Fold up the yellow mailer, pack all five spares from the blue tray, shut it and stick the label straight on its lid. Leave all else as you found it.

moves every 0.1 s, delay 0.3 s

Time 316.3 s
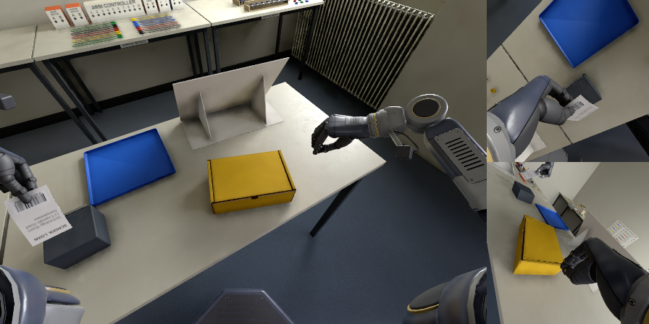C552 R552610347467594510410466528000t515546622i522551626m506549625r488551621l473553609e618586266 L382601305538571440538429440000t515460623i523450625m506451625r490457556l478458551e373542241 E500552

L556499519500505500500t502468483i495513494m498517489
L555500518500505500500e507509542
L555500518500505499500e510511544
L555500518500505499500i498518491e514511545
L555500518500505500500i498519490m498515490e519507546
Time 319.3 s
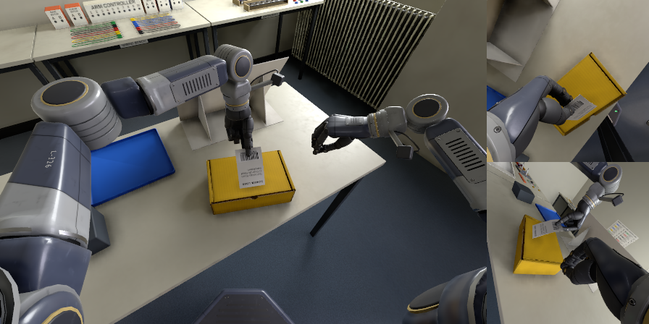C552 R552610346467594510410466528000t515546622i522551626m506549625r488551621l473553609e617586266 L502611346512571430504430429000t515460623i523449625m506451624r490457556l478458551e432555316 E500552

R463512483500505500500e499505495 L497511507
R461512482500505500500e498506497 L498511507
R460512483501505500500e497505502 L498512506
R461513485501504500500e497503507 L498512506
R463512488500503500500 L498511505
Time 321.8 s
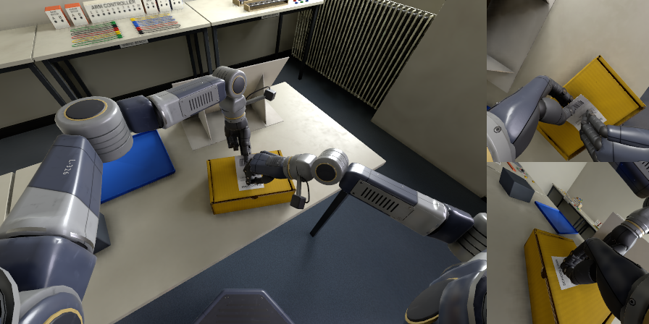C552 R505630334469594515415465539000t515546622i522551626m506549625r488551621l473553609e609594275 L501626352513571431498430428000t516460623i524449625m506452624r490457556l478458551e434563317 E500552

Lt501500500i501500500m500501500
Lt500502500i501498500m500499500
Lt500503500i501497500m500497500
Lt499503500i500496500m500496500
Lt499506500i500492500m500489500r500501502l500501501
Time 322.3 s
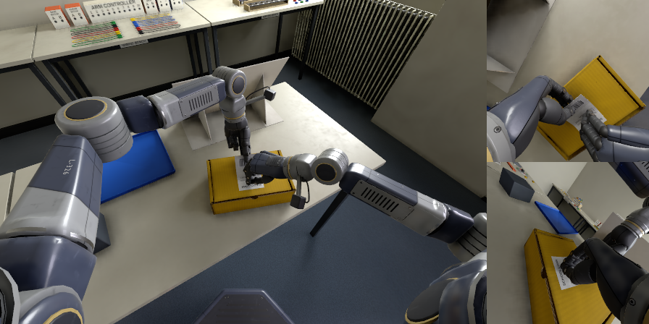C552 R505630334468594514415465539000t515546622i522551626m506549625r488551621l473553609e609594275 L501626352513571431498430428000t516461624i523448625m506451625r490457556l478458551e434563317 E500552

Lt499504500m500488500r500503503l500502505
Lm500488499r500501505l500501504
Li500498500m500492500r500501503l501502504
Lt500501501m500499501r500499505l501501504
Lm500501502r500501505l501501504
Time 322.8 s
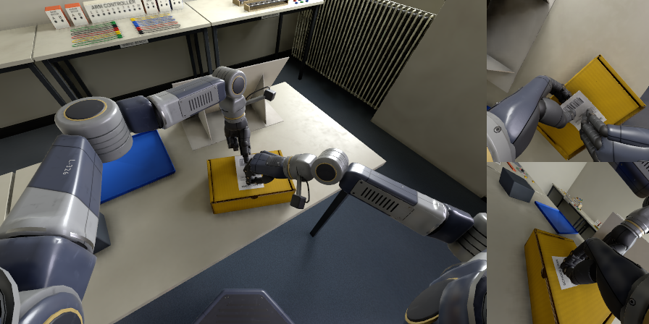C552 R505630334469594515415465540000t515547622i522551626m506549625r488551621l473553609e609594275 L501626352513571431498430428012t515467624i524440625m506440625r490459558l478460553e434563317 E500552

L499499500m501502501r500501505l500499503
L499498503l500500502
L498497509i500499501m500501500l500500501
L495494515
L491488517
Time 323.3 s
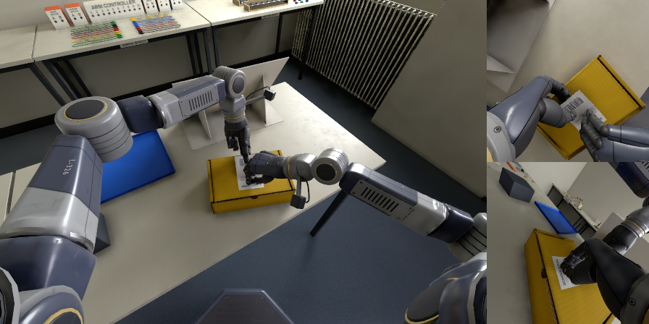C552 R505630334468594514415465540000t515547622i522551626m506549625r488551621l473553609e609594275 L501626352513571431498430428015t515468625i524438625m506437626r490460565l479461559e434563317 E500552

Re499500501 L486480515i500501500e505488501
L481473510e497485500
L482476506e494489499
L491488501e498495500
L498497499
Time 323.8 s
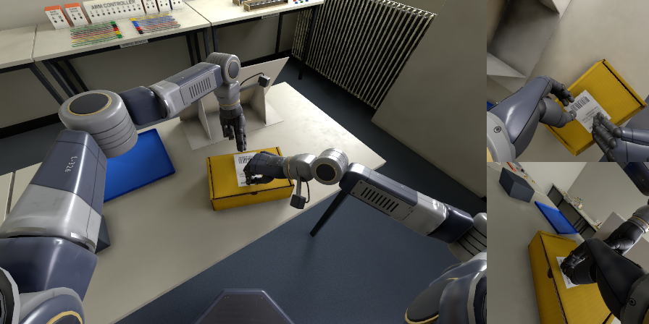C552 R505630334468594514415465540000t515547622i522551626m506549625r488551621l473553609e609594275 L497621360513571431498430428015t515468625i524437626m506438626r490460566l478461560e437560317 E500552

hold
hold
hold
R500498499 L483488490504502500500t500503500i500497500m500497500
R500495499 L466477481509504501500t500511500i500488500m500488500
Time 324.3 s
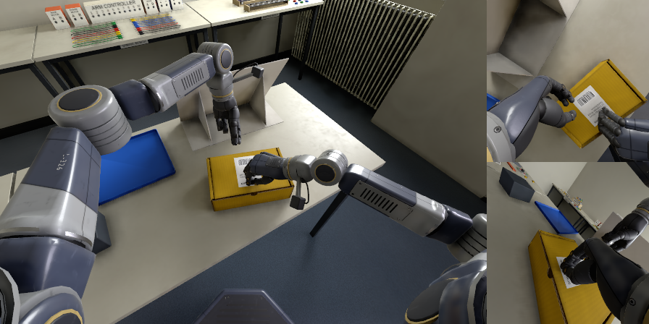C552 R505631334469594514415465539000t515547622i522551626m506549625r488551621l473553609e609595275 L493615362513571431498430428015t515468625i524438626m506438626r490460566l478461560e435558317 E500552

R499492498 L458473477511504501500t500519500i500481500m500481500e443479480
R498491499 L459474476510505500500t500525500i500476500m500477500e449479476
R498493506 L458479475510505500500t500527499i500474499m500474499e452483472
R498497512 L457484475511505500500t500525499i500477499m500473500
R497499516 L454488474512505501500t500518498i500485499
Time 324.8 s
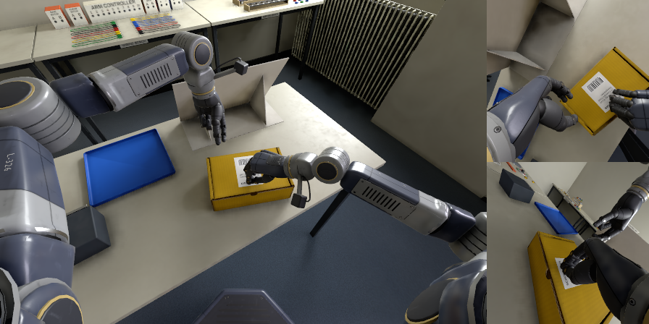C552 R505629333469594514415466540000t515547622i522551626m506549625r488551621l473553609e609594275 L481608356509578439496439421035t515478625i524428626m506428626r490460566l478461560e418552311 E500552

R496500516500499500500 L453489473512506501500i500493499
R497503511 L453490473512506501500i500496499m500498499e458512454
R499506504 L453491473512505500500e462516449
R500508501 L453491473512505500500i500497499
R501508500 L454491473511506501500
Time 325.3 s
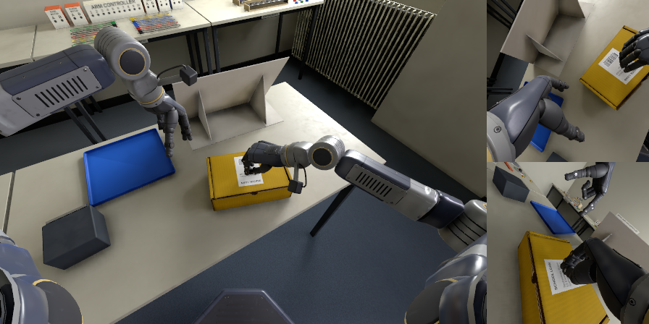C552 R504627341469594513414466539000t515547622i522551626m506549625r488551621l473553609e607592280 L454598341503591459487460409096t515511623i524397625m506394626r490460566l478461560e390545290 E500552

L457491474511505501500
R501503499 L460492477510504501500e487513443
L462493479509504501500
R501501500 L465494480509504501500
R500496503 L479496487506503500500
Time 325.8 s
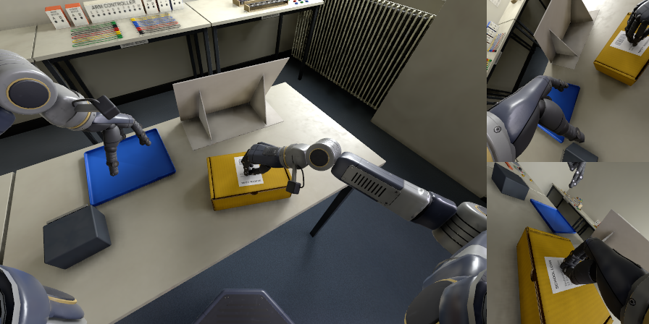C552 R504630342468594514415465539000t515547622i522551626m506549625r488551621l473553609e605595281 L429594329499598482478482404096t515512623i524394624m506394625r490460566l478461560e373554259 E500552

R499491508
R498492514
R498499516
R499506510e495501507
R500509503
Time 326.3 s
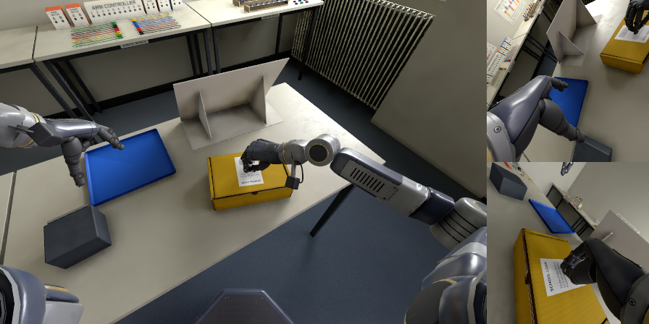C552 R504629344469594514414466539000t515547622i522551626m506549625r488551621l473553609e605594283 L417592323498600493473492404096t515512623i524394624m506394625r490460566l478461560e372562238 E500552

R500506500
hold
hold
R500502500
R500496503
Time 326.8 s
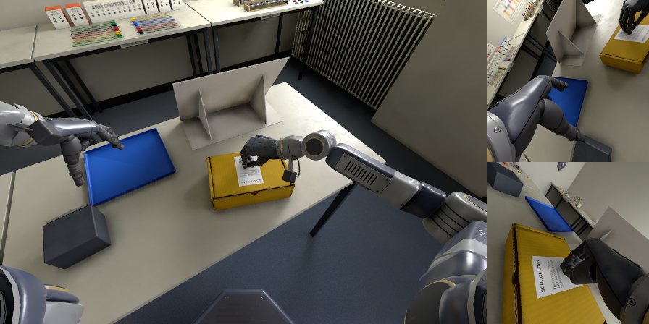C552 R503630349468594514415465539000t515547622i522551626m506549624r488551621l473553609e602593286 L417592323498600492473492404096t515512623i524394624m506394625r490460566l478461560e372562238 E500552

R499491507
R497493513
R497499515 L500499498
R499505510
R500508504
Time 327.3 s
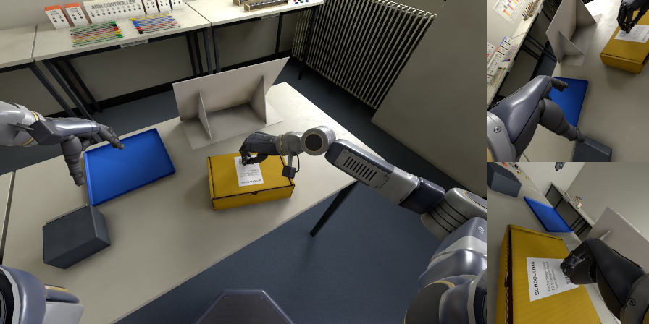C552 R502628351469594514414466539000t515547622i522551626m506549625r488551621l473553609e602592287 L417592323498600492473492404096t515512623i524394624m506394625r490460566l478461560e372561238 E500552

R501506500
R501504499
hold
hold
hold
